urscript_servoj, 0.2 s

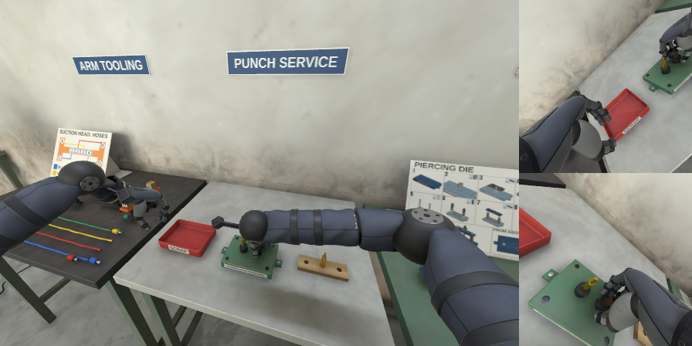R joints 90 10 -101 90 -128 81 -84, 574 36 49, 0 1 -100, 99 -15 0, 30, tips 15 24 125, 21 69 126, 4 70 126, -13 63 122, -28 65 109. L joints 66 68 -51 102 80 -72 8, 556 340 163, 0 0 -100, -93 38 0, 30, tips 15 -24 124, 24 -70 126, 6 -69 125, -10 -40 66, -21 -39 60. Torso joints 657. Base. Camera 141 6 548, 89 5 -46, 6 -100 0
servoj([1.5666, 0.1704, -1.7589, 1.5758, -2.2317, 1.4065, -1.4585]) # right
rq_move(174) # right
set_thumb([0.015, 0.024, 0.125]) # right
set_index([0.021, 0.069, 0.126]) # right
set_middle([0.004, 0.070, 0.126]) # right
set_ring([-0.013, 0.063, 0.122]) # right
set_little([-0.028, 0.065, 0.109]) # right
servoj([1.1555, 1.1895, -0.8881, 1.7851, 1.3929, -1.2505, 0.1410]) # left
rq_move(174) # left
set_thumb([0.015, -0.024, 0.124]) # left
set_index([0.024, -0.070, 0.126]) # left
set_middle([0.006, -0.069, 0.125]) # left
set_ring([-0.010, -0.040, 0.066]) # left
set_little([-0.021, -0.039, 0.060]) # left
set_torso([0.657])
set_base([0.000, 0.000, 0.0000])

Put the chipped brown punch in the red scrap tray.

servoj([1.5261, 0.0065, -1.7111, 1.3606, -2.1610, 1.7119, -1.1221]) # right
rq_move(178) # right
set_thumb([0.015, 0.025, 0.125]) # right
set_index([0.021, 0.069, 0.125]) # right
set_middle([0.004, 0.069, 0.126]) # right
set_ring([-0.013, 0.069, 0.122]) # right
set_little([-0.028, 0.070, 0.109]) # right
servoj([1.1546, 1.1897, -0.8884, 1.7852, 1.3930, -1.2491, 0.1409]) # left
set_index([0.024, -0.070, 0.125]) # left
set_middle([0.006, -0.070, 0.125]) # left
set_ring([-0.011, -0.040, 0.066]) # left
set_little([-0.020, -0.039, 0.060]) # left
set_base([0.000, 0.000, -0.0001])
